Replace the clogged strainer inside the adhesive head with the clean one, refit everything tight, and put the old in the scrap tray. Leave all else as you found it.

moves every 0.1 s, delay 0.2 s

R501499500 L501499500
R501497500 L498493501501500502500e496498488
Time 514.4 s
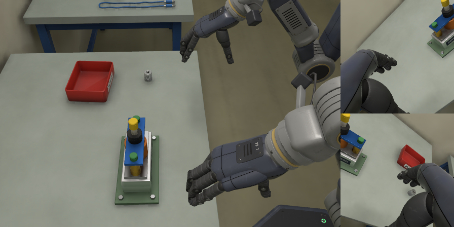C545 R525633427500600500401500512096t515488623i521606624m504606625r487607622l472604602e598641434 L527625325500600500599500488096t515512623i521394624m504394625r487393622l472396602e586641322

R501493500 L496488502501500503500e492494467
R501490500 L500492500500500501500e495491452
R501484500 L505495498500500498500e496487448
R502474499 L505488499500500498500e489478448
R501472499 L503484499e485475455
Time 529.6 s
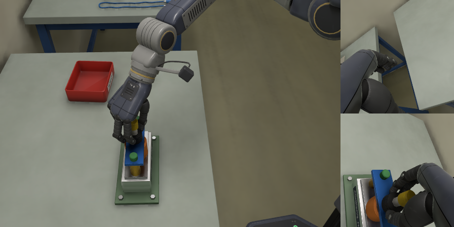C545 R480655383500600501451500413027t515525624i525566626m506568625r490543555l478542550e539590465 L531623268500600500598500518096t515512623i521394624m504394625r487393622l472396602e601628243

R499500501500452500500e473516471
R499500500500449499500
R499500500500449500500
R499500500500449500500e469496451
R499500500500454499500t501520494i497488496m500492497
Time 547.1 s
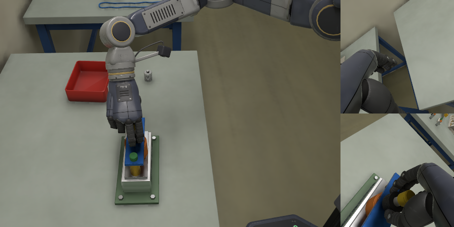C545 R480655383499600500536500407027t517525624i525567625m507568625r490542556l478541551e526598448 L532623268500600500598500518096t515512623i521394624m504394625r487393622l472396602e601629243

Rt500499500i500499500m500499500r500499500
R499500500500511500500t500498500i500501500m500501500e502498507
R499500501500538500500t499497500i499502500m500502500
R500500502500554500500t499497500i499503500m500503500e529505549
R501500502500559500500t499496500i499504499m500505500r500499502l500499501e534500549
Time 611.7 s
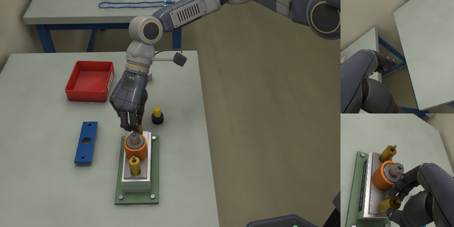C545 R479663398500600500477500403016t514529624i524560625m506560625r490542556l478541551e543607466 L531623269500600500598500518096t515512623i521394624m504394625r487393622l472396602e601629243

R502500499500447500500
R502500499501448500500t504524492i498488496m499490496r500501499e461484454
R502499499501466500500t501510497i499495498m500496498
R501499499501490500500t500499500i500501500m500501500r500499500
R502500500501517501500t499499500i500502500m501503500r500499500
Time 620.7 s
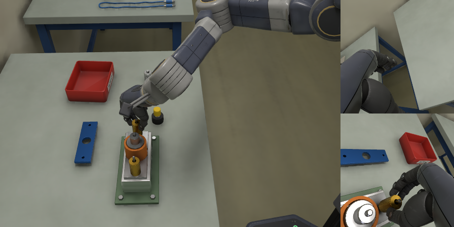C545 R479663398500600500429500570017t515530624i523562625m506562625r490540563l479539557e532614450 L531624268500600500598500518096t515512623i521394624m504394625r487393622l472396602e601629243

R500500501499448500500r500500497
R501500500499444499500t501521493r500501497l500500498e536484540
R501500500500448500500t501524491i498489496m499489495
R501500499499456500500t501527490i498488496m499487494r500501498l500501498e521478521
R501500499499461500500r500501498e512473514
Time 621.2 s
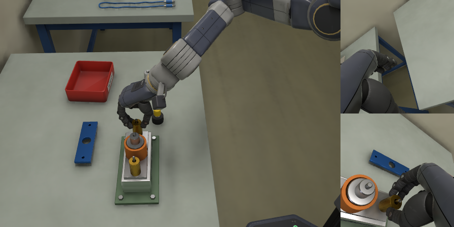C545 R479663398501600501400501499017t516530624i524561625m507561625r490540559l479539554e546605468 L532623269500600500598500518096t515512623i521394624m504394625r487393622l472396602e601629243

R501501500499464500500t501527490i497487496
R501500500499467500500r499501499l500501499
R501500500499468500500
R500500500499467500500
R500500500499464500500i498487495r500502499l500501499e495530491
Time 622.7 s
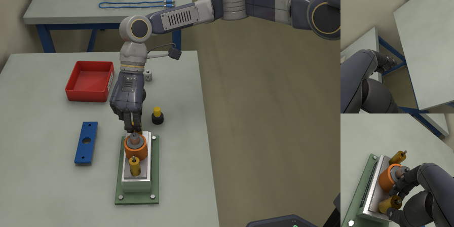C545 R479663398500600499483499401016t515530624i524561625m506561625r490543556l478542551e545613465 L531623269500600500598500518096t515512623i521394624m504394625r487393622l472396602e601629243

R501495500
R501493500
R501495500501500500500
hold
hold
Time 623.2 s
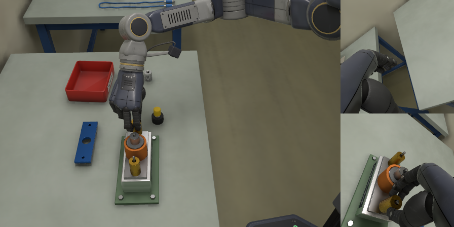C545 R479661398500600500483500401016t515530624i524561625m506561625r490543556l478542551e545612465 L531623268500600500598500518096t515512623i521394624m504394625r487393622l472396602e601629243

hold
R501492501
R501483501t501527489
R501470500
R501463501500501500500e496481503
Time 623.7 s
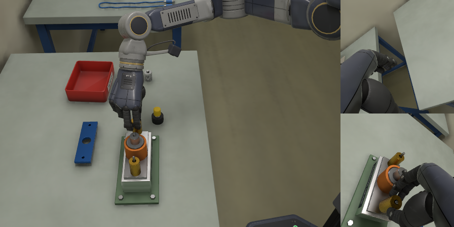C545 R479658398500600500483500401016t515530624i524561625m506561625r490543556l478542551e545610466 L531623268500600500598500518096t515512623i521394624m504394625r487393622l472396602e601629243

R498470509500507500500e503484507
R496486518500515500500e510491510
R493510525500527500500e521502514
R492530529500537500500e528510515
R492538529500543500500e528511513
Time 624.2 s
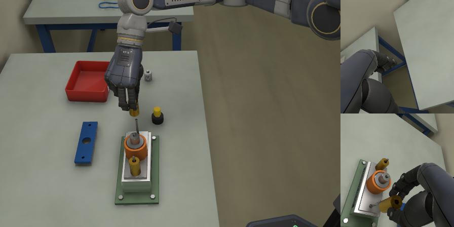C545 R477646403500600501466501406016t514530624i524561625m506562625r490543556l478542551e549605471 L531624268500600500598500518096t515512623i521394624m504394625r487393622l472396602e601629243

R492538526500545501500e522509509
R493540525500545501500e515511504
R493540525500544501500
R493537522500536501500
R494533518501526501500
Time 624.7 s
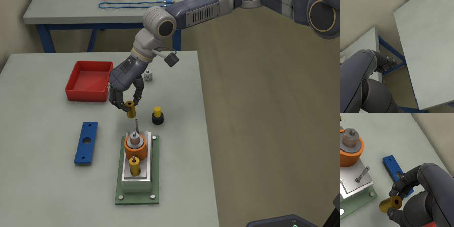C545 R472668419501600500408501462016t514530624i524561625m506562625r490543556l478542551e560612475 L531623269500600500598500518096t515512623i521394624m504394625r487393622l472396602e601629243

R497524512501515501500
R500514505501506500500
R501507502501502500500
hold
hold
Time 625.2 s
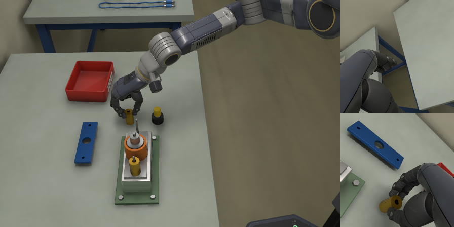C545 R470681425500600500400500495016t514530624i524561625m506562625r490543556l478542551e561621471 L531623269500600500598500518096t515512623i521394624m504394625r487393622l472396602e601629243

hold
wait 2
Rt501514496i499493498m500493497
Rt500499500i500499500m500499500
Rt500499500i500502500m500501500
Rt500498500i500503500m500503500
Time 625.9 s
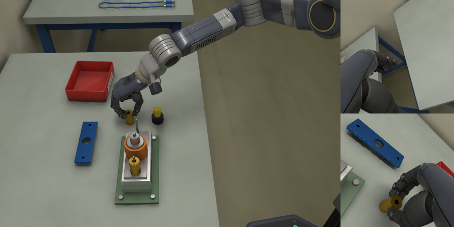C545 R470681425500600500400500495017t514529624i524561625m506562625r490543556l478542551e561621471 L531623268500600500598500518096t515512623i521394624m504394625r487393622l472396602e601629243

Rt500498500i500504500m500504500
Rt500496500i500507500m500507500r500499502l500499501
Rt501496500i500505500m500505500r500497504l501498505
Rt501498500r500499505l500499504
Ri500501500r500499503l501498504
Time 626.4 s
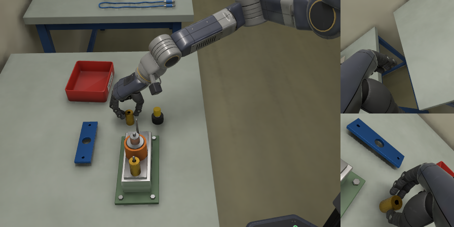C545 R470682425500600500400500495027t513525624i524567625m506568626r490543557l478541551e561621471 L531623268500600500598500518096t515512623i521394624m504394625r487393622l472396602e601629243

Rr500501504l500499504
R501492500500501500500l501499504e497494502
R501478499500502500500r500501503e496488504
R502467491500508500500r500500502e491488501
R505461480500518500500l500500501e481492494
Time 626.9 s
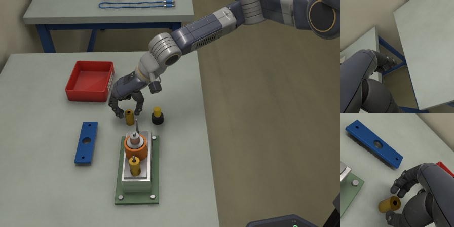C545 R470677425500600500400500497030t514524624i524569625m506570625r490542563l479539558e560618472 L531623269500600500598500518096t515512623i521394624m504394625r487393622l472396602e601629243

R506460471500526500500r500499501e468494485
R506461466500532500500t501500500e456492476
R506464463501536500500r500499501e447491464
R506468460501539500500e444491452
R508475456500541500500e446490441
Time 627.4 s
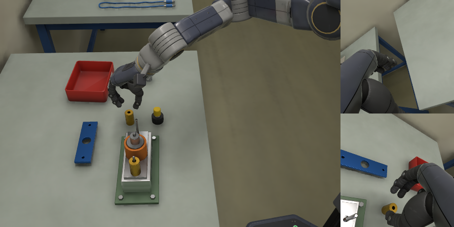C545 R473656410500600500411500546030t515524624i524569625m506570625r490541565l479539559e542614462 L531623268500600500598500518096t515512623i521394624m504394625r487393622l472396602e601629243

R509484452500541499500e450479436
R510492449500538499500e456457437
R510496449501535499500e466446437
R509498453501531500500e478455438
R508501458500524500500e488474444
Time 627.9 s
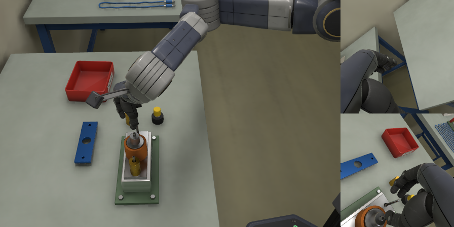C545 R477649386500600500460500592030t515524624i524569625m506570625r490541566l479539559e521603436 L531624268500600500598500518096t515512623i521394624m504394625r487393622l472396602e601629243

R506505469499516500500e495490460
R504507483499508500500e498496477
R502505494e499498489
R501502499
hold
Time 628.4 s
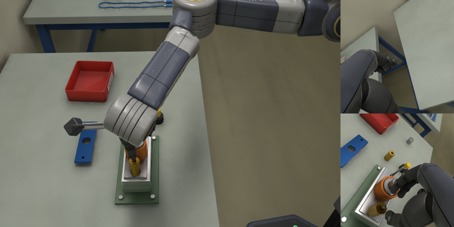C545 R480651368500600500492500600030t515524624i524569625m506570625r490541566l479539559e515589410 L531624268500600500598500518096t515512623i521394624m504394625r487393622l472396602e601629243

hold
hold
R500509501e499500497
R500518501e500500496
R500520501e500504495
R500519501e500507495
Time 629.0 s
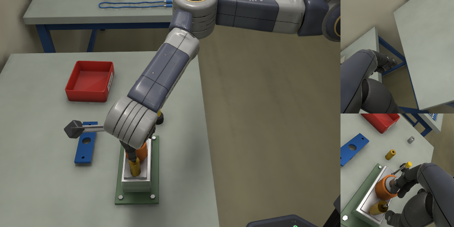C545 R480653368500600500492500600030t515524624i524569625m506570625r490541566l479539559e515589410 L531624268500600500598500518096t515512623i521394624m504394625r487393622l472396602e601629243

R501514501e500507497
R501509501
R501505502
hold
hold
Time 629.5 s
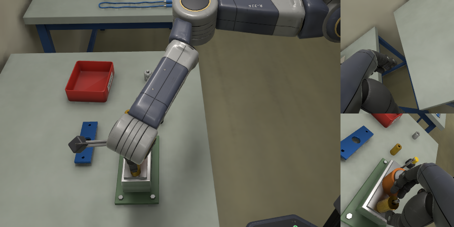C545 R480662368500600500492500600030t515524624i524569625m506568625r490541566l479539559e515592408 L532624268500600500598500518096t515512623i521394624m504394625r487393622l472396602e601629243

R500501503t500503500i500496500m500497500
Rt500504500i500495500m500496500
Ri500495500
Rt500504500i500495500m501496500
Rt500499500i500495500m501496501
Ri500495500m500499501
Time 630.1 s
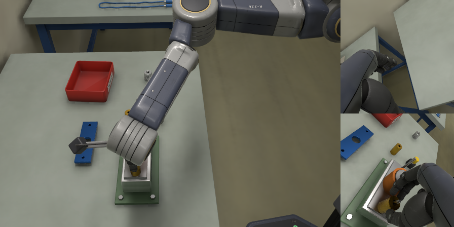C545 R480663368500600500492500600022t515527624i524565625m506563625r490541566l479539559e515592408 L531624268500600500598500518096t515512623i521394624m504394625r487393622l472396602e601629243

Rt500501500i500499500
Rt501513497i499496498m499496497r500500499l500500499
Rt502524493i498491496m500491495r500500497l501500497
Rt503530489i498487495m499487494
Rt503528490r500500497
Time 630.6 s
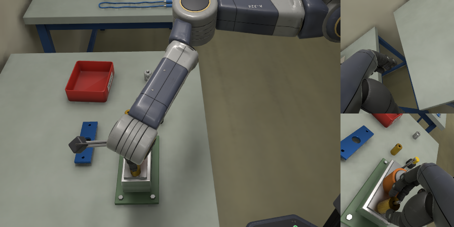C545 R480663368500600500492500600018t515528624i524561625m506561625r490541565l479539558e515592408 L531624268500600500598500518096t515512623i521394624m504394625r487393622l472396602e601629243

Rr500500497l501501497
Rm500487494
Rr500500497
R501500503i497487495r500500497l500500498
hold
hold
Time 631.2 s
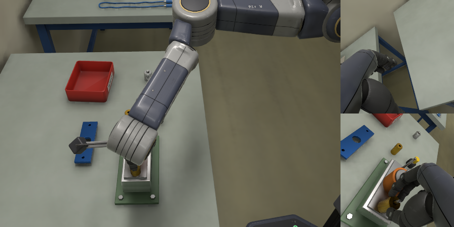C545 R480663368500600500492500600016t515529624i525560625m505561625r490540560l480540554e515592408 L531624268500600500598500518096t515512623i521394624m504394625r487393622l472396602e601629243

R500500503500476500500t503529489m500487494r499501498l500501499
R500500503500451500500e501485529
R500500503500443501500
R499500502500446500500t501530488i497486495r500501499l500501499e506482537
R500500502500466500500
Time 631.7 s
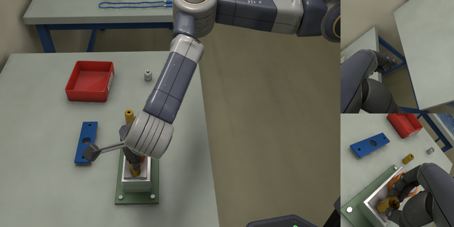C545 R480663368500600500457500590016t517529624i524560625m506560624r490541557l479540552e515589415 L531624268500600500598500518096t515512623i521394624m504394625r487393622l472396602e601629243

hold
R500500502500498500500t500530488r500502499
hold
hold
R500500502500478500500e505493517
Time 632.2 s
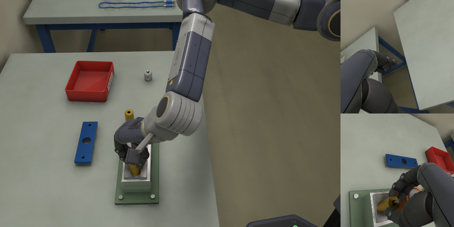C545 R480663368500600500417500556016t517529624i524560625m506560624r490543556l478541551e517584425 L531624268500600500598500518096t515512623i521394624m504394625r487393622l472396602e601629243

R499500502500455500500t500529489
R500500502500448500500e517487542
R500500502500448500500e519485538
R500500502500451500500t500528489i497487495m500489495
R501501502499454500500e515483521
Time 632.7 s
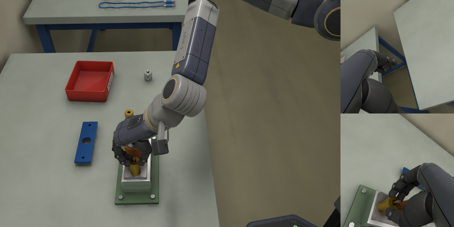C545 R480663368500600500400500496016t516529624i524560625m506560624r490543556l478541551e523578442 L532624268500600500598500518096t515512623i521394624m504394625r487393622l472396602e601629243

R501501502499461500500e509476505
R501501502500471500500
R500500502500477501500t499527490
R500501502499479501500e504525517
R500501502500478500500e505544522
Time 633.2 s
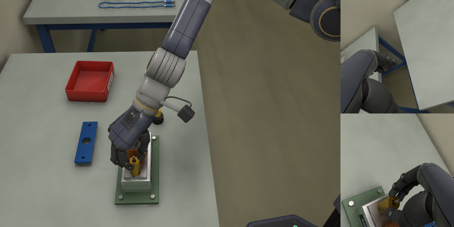C545 R480663368500600501428501431016t516530624i524561625m507561625r490543556l478541551e528571447 L531624268500600500598500518096t515512623i521394624m504394625r487393622l472396602e601629243

R500500502500474500500e506558519
R500500501500470500500e507564512
R500500501499467500500e503560498
R500500501500462500500
R501501501500455500500
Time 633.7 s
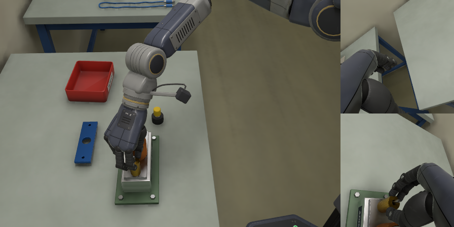C545 R480662368500600500469500405016t516530624i524561625m507561625r490543556l478541551e530599454 L531623268500600500598500518096t515512623i521394624m504394625r487393622l472396602e601629243

R501501501500450500500
R501500502500448500500
R501500502500448499500e474491445
R501500501501447500500
R501500501500460500500t500513496i499493498m499493497e485489450
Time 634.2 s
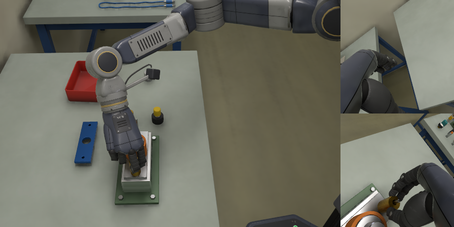C545 R480663368500600499555500417016t514530624i524561625m507561625r490543556l478541551e520604433 L531624268500600500598500518096t515512623i521394624m504394625r487393622l472396602e601629243

R501500501500483500500t501500500i500500501m500499500
R501500501501509500500t500499500i500502500m500501500
R500501502501534500500t500498500i500503500m500503500
R500501502500549500500t500497500i500504499m500504500e518508553
R500500501499553501500
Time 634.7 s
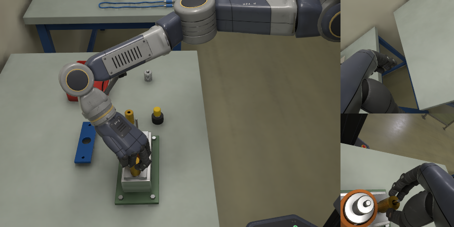C545 R480663368500600501577500437020t514528624i524563626m507563625r490543556l478541551e519603429 L531624268500600500598500518096t515512623i521394624m504394625r487393622l472396602e601629243

R501499501499553501500m500502500e525501549
R501498500499552500500i499501500
R501498500499547500500e515479528
R501500500499539500500
R501500500500532501500t500501500i500501500r500498503l500500503e500461506
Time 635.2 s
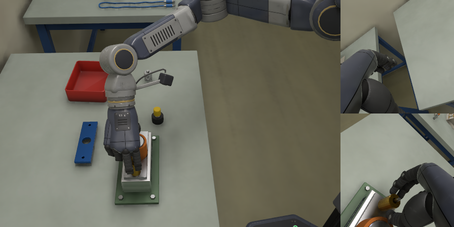C545 R480663368500600500490500401026t515525624i524566625m507567625r490543556l478541551e530599453 L531623269500600500598500518096t515512623i521394624m504394625r487393622l472396602e601629243

R501499500500530501500r500496505l500499503e494444492
R501499501500527500500r500499505l501497504e492443482
R501499500499523500500r500499503l501498505
R501499500499522500500r500500502l500500503e494471479
R501499500499522500500r500500502l500500503
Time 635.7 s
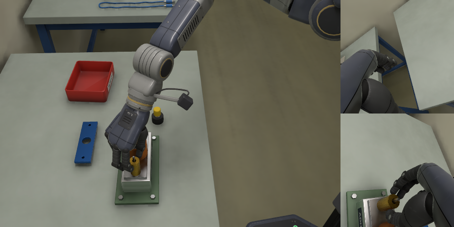C545 R479663368500600501436501423026t515526624i524567625m507567625r490541561l479539555e528574449 L531623268500600500598500518096t515512623i521394624m504394625r487393622l472396602e601629243

R501500501500523500500r500500502
R501500501500530500500r500500502e493511494
R500499501500539500500r500500502l500500501
R500499500500545500500r500500502e484514475
R501499500500549500500r500500502
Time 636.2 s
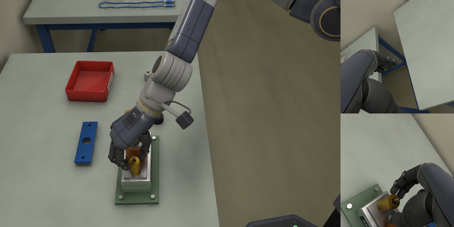C545 R480663369500600500410500456026t515526624i524567625m507567625r490541563l478539558e526572445 L531623268500600500598500518096t515512623i521394624m504394625r487393622l472396602e601629243

R501499500500552501500e481514457
R501500501500554500500t501501500
R502500501501554499500e487517456
R502500501501554499500
R502500500500554500500t501501500i500495500m499495500e494518461
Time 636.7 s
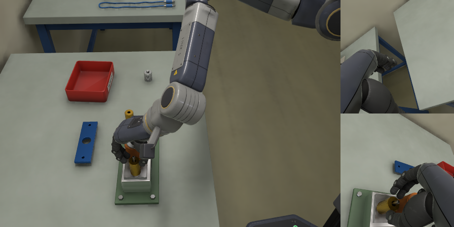C545 R479663369500600499417500556027t514525624i524567625m507567625r490540566l478539559e516582423 L531624268500600500598500518096t515512623i521394624m504394625r487393622l472396602e601629243

R502501501500554499500
R503501501500542499500m500495500
R503500502500520499500i500495500m500495500
R502500502500504500500i500495500m500500499
R501500501500499500500i500495500m500501500
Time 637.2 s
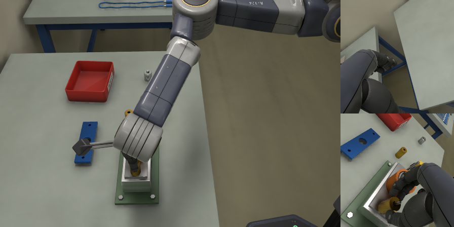C545 R480663368500600500492500600022t515525624i524563625m506562625r490541566l478539559e515590408 L531624268500600500598500518096t515512623i521394624m504394625r487393622l472396602e601629243

Ri500495500
Rt501510498i499496499m500495499r500500499
Rt501519495i498492497m499490497r500500497l501500497
R501500501500489500500t502527491i497488494m499487494e500495505
R500500501500468500500t502523493i498489495m499490496r500500497
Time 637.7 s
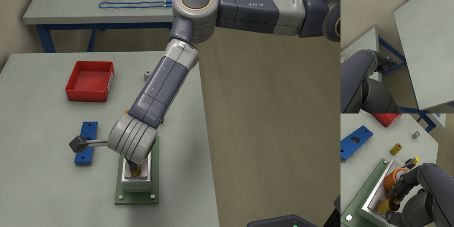C545 R480663369500600500492500600018t515526624i524559626m506560625r490541565l478539559e515591408 L531624268500600500598500518096t515512623i521394624m504394625r487393622l472396602e601629243

R500499501499453500500t501519494i498490496m500492496r500500497l501501498e502481528
R500499502499448500500l501501498
R500499502500447500500t501522493i498489496m500491496r500500497l500501498e507481536
R500499501500447500500t502525491i498488495m500490495r500500497l500500498
R501499501500447500500t502528490i498486495m499489495l500500498e514485543
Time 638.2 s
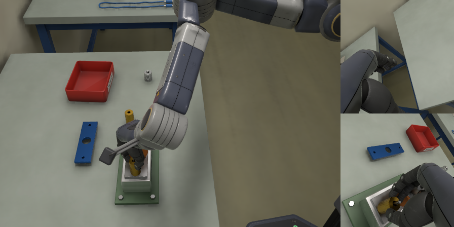C545 R479663368500600500427500568016t516527624i524559625m506559625r490540561l479540555e516581423 L532624268500600500598500518096t515512623i521394624m504394625r487393622l472396602e601629243

R501500502499447500500r500501497l500501498e517486541
R501500502499449500500t501527490l500501498
R501500502500454500500i496486494e516489528
R501500502500459500500t501525491i496485494r499501499l500501499
R501500502499467500500e508479503
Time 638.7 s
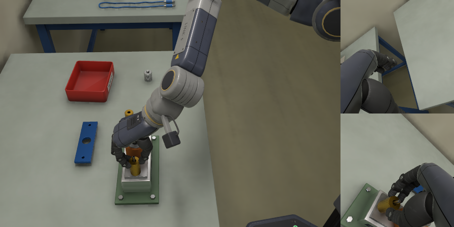C545 R480663368501600500403501475015t516529624i525560626m505559625r491541557l479541552e525574443 L531623268500600500598500518096t515512623i521394624m504394625r487393622l472396602e601629243

R500500502499475500500
R500500502500479500500e502499503
R500500502500481500500e503522517
R500500502499481500500i497484493m501488494r500501499e505538524
R500500502500477499500e507553525
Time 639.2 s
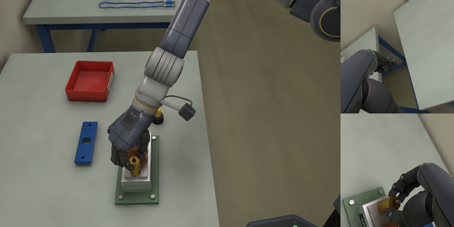C545 R480663368500600501431500427015t516529624i524560626m505559625r490542556l478542551e528571448 L531624268500600500598500518096t515512623i521394624m504394625r487393622l472396602e601629243

R500500502500472499500e507563518
R501500502500470500500e504561505
R501499501500468500500e501553494
R501500502500460499500
R501500502500452499500
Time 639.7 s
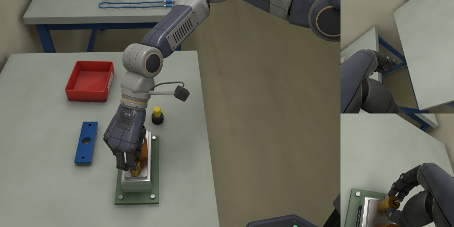C545 R480663368499600500474500403016t516529624i525560625m507560625r490543556l478542551e530601454 L531623268500600500598500518096t515512623i521394624m504394625r487393622l472396602e601629243

R501500502500449500500
R501500502500447500500
R501500502501446500500e474486440
R501499502501451500500t501519494i497488496m499490496
R500499502501471500500t500507499i499496499m500496499
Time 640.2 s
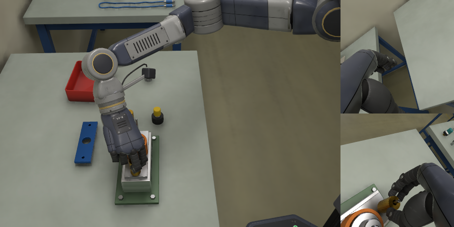C545 R480663368499600499555499416016t515529624i525560625m507560625r490543556l478542551e522606436 L531623268500600500598500518096t515512623i521394624m504394625r487393622l472396602e601629243

R500499502501496500500t500499500i500501500m500501500
R500500502501523500500t500498500i500502500m500502500e505501523
R500501502501544500500t500497500i500503500m500503500
R500500502500552500500t501497500i500503500m500503500e521508554
R500499501500554500500i500503500e524503551
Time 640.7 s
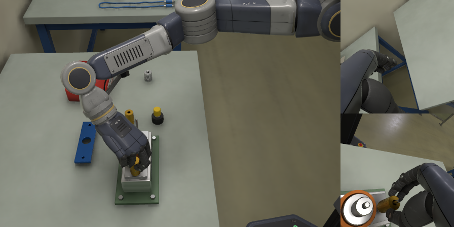C545 R480663368500600500571500430021t515527624i525562625m507563626r490543556l478542551e520603433 L531624268500600500598500518096t515512623i521394624m504394625r487393622l472396602e601629243

R500499500500554500500t500500499i500502499m500501499
R500499500499551500500e520484536
R501498500499543500500t500501500m500501500r500500501
R501499501499535500500i499502500m500502500r500499502l500500503e506471513
R500500500499531501500r500497503
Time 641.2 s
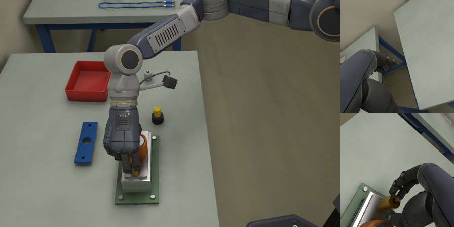C545 R479663368500600501482501402025t515526623i525566625m507565625r490543556l478542551e530598454 L531623268500600500598500518096t515512623i521394624m504394625r487393622l472396602e601629243

R500500501500529501500i499501501r500498505l500499503
R501499500500527500500l501497504e494462489
R502499500500526500500r500500503l501497504
R502499500500526500500r500500502l501499504
R501500500499528500500r500500502l501499502
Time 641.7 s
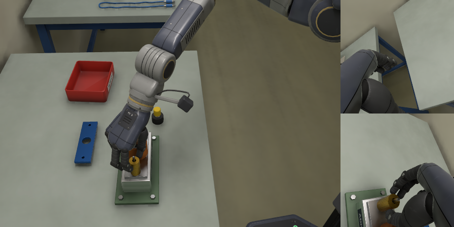C545 R479663368500600501432500427027t515526624i524567626m507567625r490540561l478540556e529579452 L531623268500600500598500518096t515512623i521394624m504394625r487393622l472396602e601629243

R500499501499534500500r500500502l500500502e491511489
R500499501500540500500r500500502
R500499500500545500500r500500502e482513470
R501500500500550500500r500500502
R501499501501553500500e480512455
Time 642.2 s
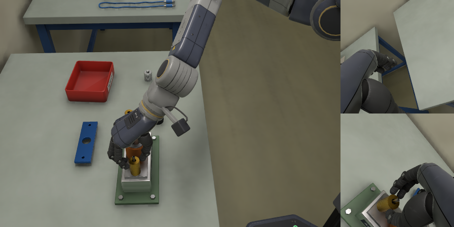C545 R479663369501600500401501483026t515526624i524567626m507567625r490540564l478539559e523584443 L531623269500600500598500518096t515512623i521394624m504394625r487393622l472396602e601629243

R501500501501554500500
R501499500501554500500t500501501e487516454
R502500501500554499500t500500501i500498500
R502500501500554499500i500494500m500496500e495518460
R503501501501553499500e497512460
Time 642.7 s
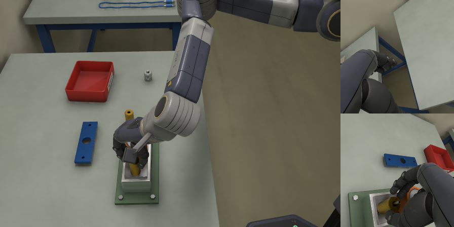C545 R479663368499600499433500575028t515524625i524567626m507567625r490540566l478539559e516593420 L531624268500600500598500518096t515512623i521394624m504394625r487393622l472396602e601629243

R504501501501538499500i500494500m499496501e499504472
R503500502500515500500i500494500m499496501e499498488
Rt500504499i499498499m499500500
Rt501512497i499496498m500498498r500500499l501500499
Rt502521494i498492496m500494496r500500497l501500497
